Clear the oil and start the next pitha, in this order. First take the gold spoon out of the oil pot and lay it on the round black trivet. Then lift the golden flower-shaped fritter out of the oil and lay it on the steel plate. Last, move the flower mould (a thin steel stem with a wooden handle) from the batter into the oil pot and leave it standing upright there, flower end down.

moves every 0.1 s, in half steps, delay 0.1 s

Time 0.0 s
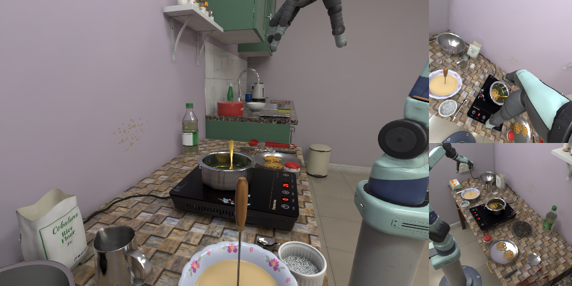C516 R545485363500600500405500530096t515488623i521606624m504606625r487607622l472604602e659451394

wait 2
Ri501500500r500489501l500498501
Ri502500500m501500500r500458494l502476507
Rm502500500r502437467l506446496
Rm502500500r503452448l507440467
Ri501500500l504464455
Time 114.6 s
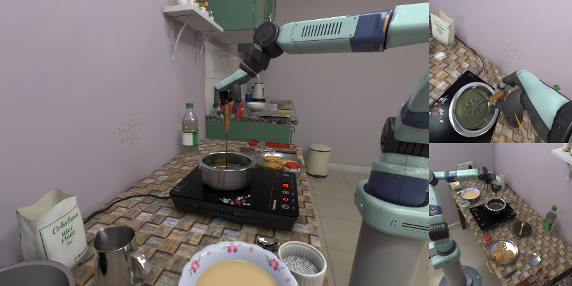C516 R510527415499600499404499526009t515533624i524559625m507553625r490544556l478542551e612480351

R500506500
hold
hold
R500500500
hold
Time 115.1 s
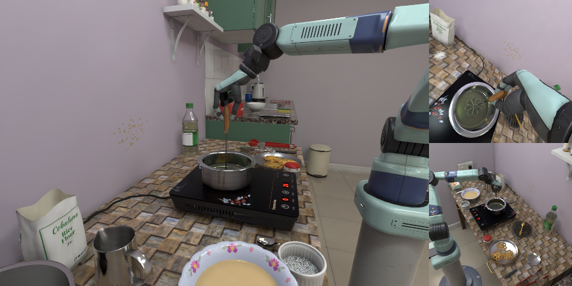C516 R510528415499600499404500526009t515533624i524559625m507553625r490544556l478542551e611480350

hold
hold
hold
Rt503509498m499498499
Rt503508498i499494498
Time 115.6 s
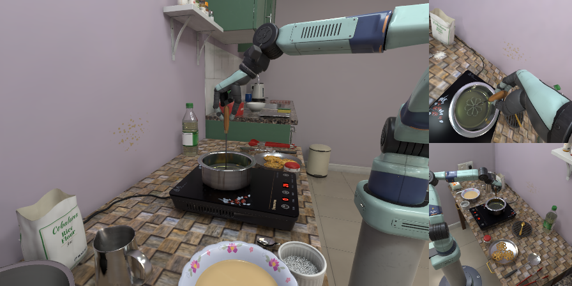C516 R510528415499600499404500526009t515533624i524559625m507553625r490544556l478542551e611480350

Rt501504499i500497499m500499500
Rt499499500i500501500m501501500
Rt499497500i500502500m501503500
Rt500496500i500504500m500505500
Rt500488500i500512500m500518500r500499502l500499501
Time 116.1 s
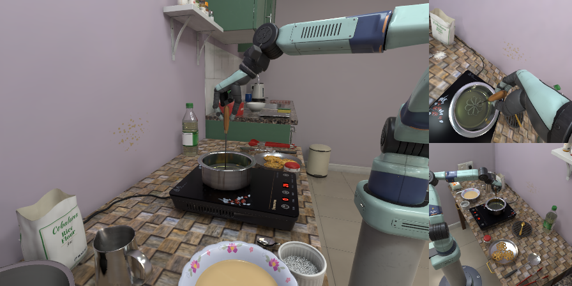C516 R510528415499600499404500526013t515531624i524561625m507555625r490544556l478542551e611480350

Rt500488500i499514500m500519501r500498506l501498505
Ri499509500r500499504l500499503
Rr500498506l501499505
Ri500501500l501499504
hold
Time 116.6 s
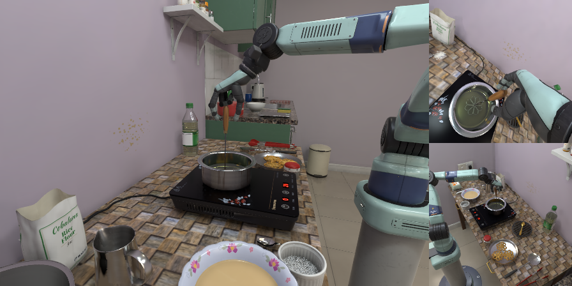C516 R510528415499600499404500526041t514518624i523575625m507575626r490541563l478540556e611480350

Rr500500502l500500502
Rl500500501
hold
hold
R500494500t501499500i500501500m500502500
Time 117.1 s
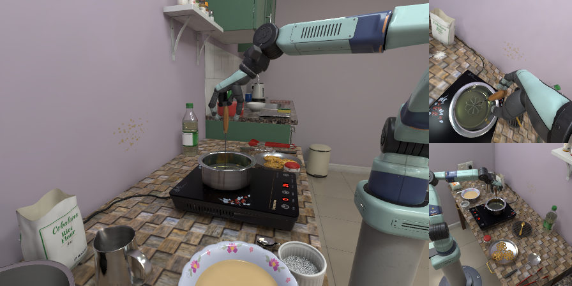C516 R510528415499600499404500526042t514518624i524575625m507575626r490540566l478539559e611480350

R500486500t501497500i500503500m500504500
R499474501
R497464500t500495500i500505500m500505500
R497454500
R499446499t500495500i500505500m500504500
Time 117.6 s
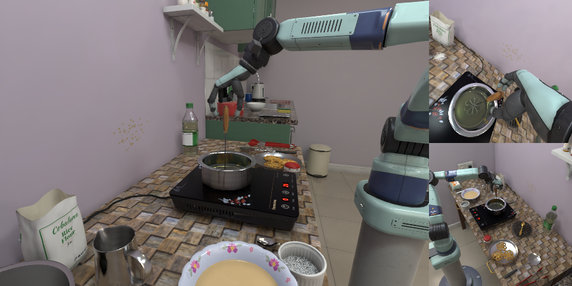C516 R510524415499600499404500526052t515514624i524580625m507580626r490540566l478539559e612480351

R500436497t500495500i500505500m500505500
R498428496t500495500i500505500
R503428491t500494500i500506500m500506500e503490508
R510430487t500495500e507492504
R522436480t500494500i500506500m500506500
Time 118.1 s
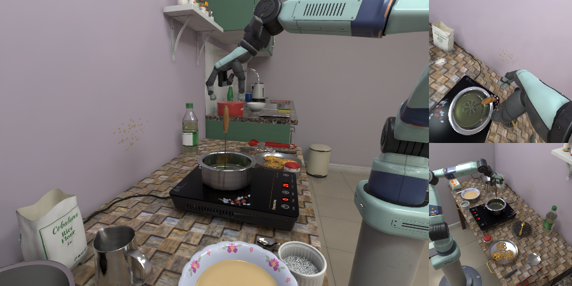C516 R510511414499600499404499526068t515506624i524588626m507588626r490540566l478539559e612477353

R532444472t500495500i500505500m500505500
R542448465t500494500i500505500m500506500
R547452457t500494500i500505500m499506500
R548454452t500495500i500505500m499505500
R548456449t500495500i500505500m500506500e548504476
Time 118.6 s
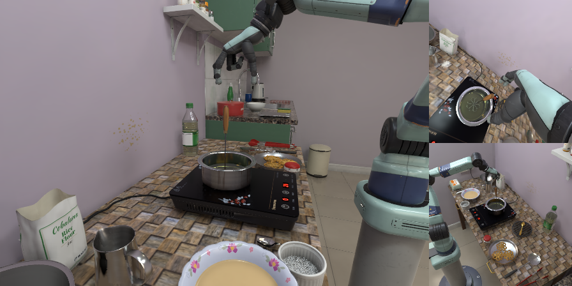C516 R517500408499600500404499526086t515496624i524597626m506597626r490540566l478539559e619476352

R548456449t500496500i500504500e545506476
R548456449t500496499i500504499m500505499e543506478
R546460455e539504482
R540464461t500497499i500503499m500503500
R535470467
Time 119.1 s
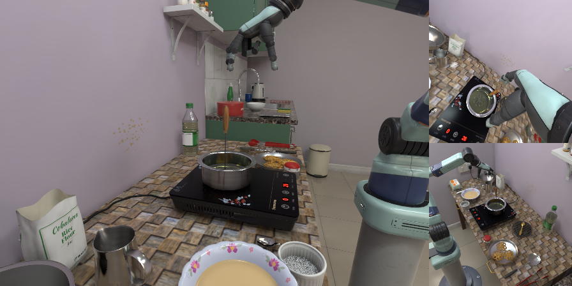C516 R526492399499600500404499526096t515490624i524603625m506604625r490540566l478539559e628476347

R529474470t500498499m500502500
R523482475
R518486484
R511492491
hold
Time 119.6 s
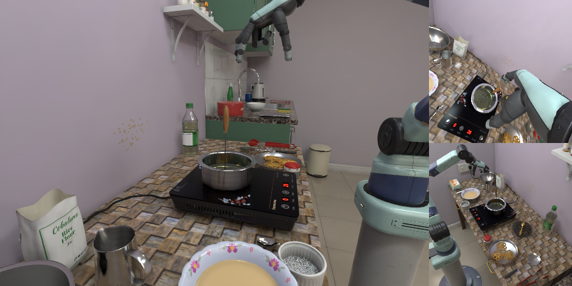C516 R532487393499600500404499526096t515488623i524605624m506606625r490540566l478539559e634477345

hold
hold
hold
hold
hold
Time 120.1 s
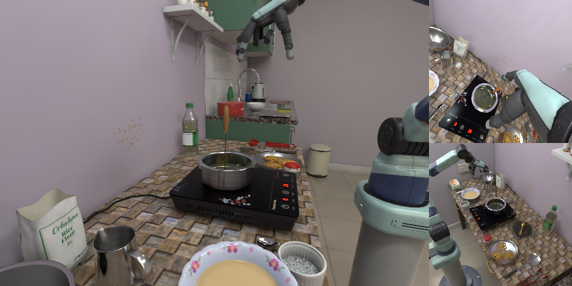C516 R532487393499600499404500526096t515488623i524605624m506606625r490540566l478539559e634477345

hold
hold
hold
hold
hold
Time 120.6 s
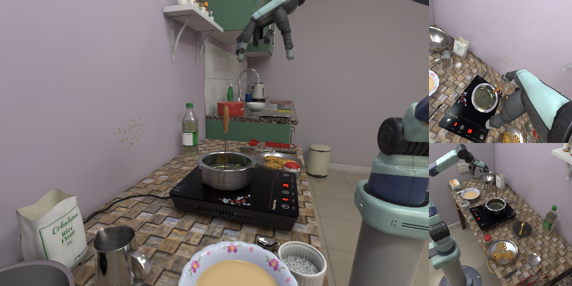C516 R532487393499600499404500526096t515488623i524605624m506606625r490540566l478539559e634477345

hold
hold
hold
hold
hold
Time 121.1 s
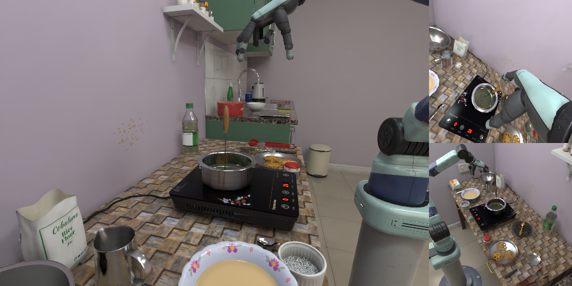C516 R532487393499600499404500526096t515488623i524605624m506606625r490540566l478539559e634477345

hold
hold
hold
hold
hold
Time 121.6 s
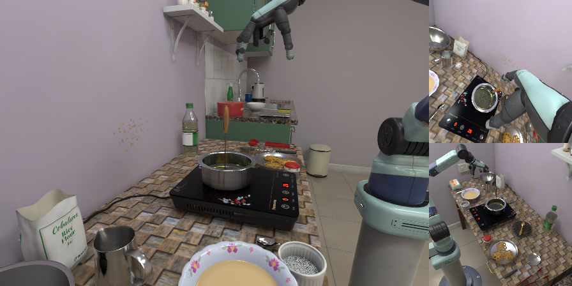C516 R532487393499600499404500526096t515488623i524605624m506606625r490540566l478539559e634477345

hold
hold
hold
hold
hold
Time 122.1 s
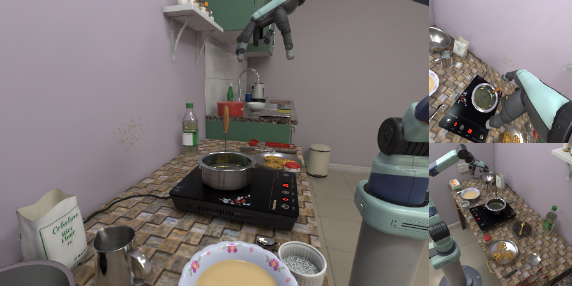C516 R532487393499600499404500526096t515488623i524605624m506606625r490540566l478539559e634477345

hold
hold
hold
hold
hold
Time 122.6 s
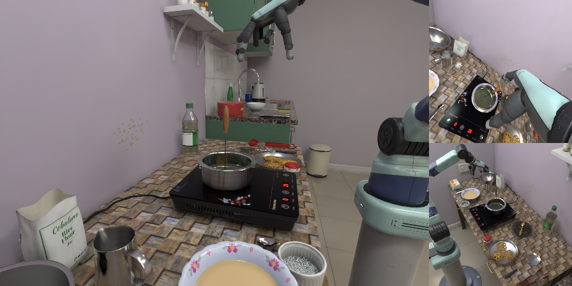C516 R532487393499600499404500526096t515488623i524605624m506606625r490540566l478539559e634477345

hold
hold
hold
hold
hold
